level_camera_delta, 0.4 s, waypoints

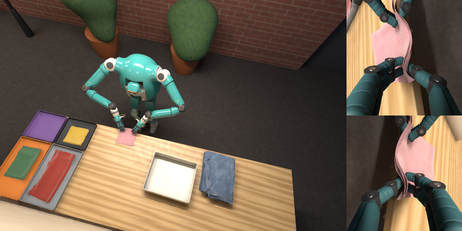R -389 1661 757, 37 69 -62, 0 -67 -74, 0, tips 0 -10 147, 12 9 148, -12 6 147. L -281 1661 735, -61 69 -39, 33 66 67, 0, tips 0 10 147, 12 -8 148, -12 -7 148. Base. Camera 2483, 5 87 48, 100 -5 0

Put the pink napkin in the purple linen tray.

R500498500500500500499t500531482i500475487m500478488 L500499499t500482492i500513494m500513494 B500500500
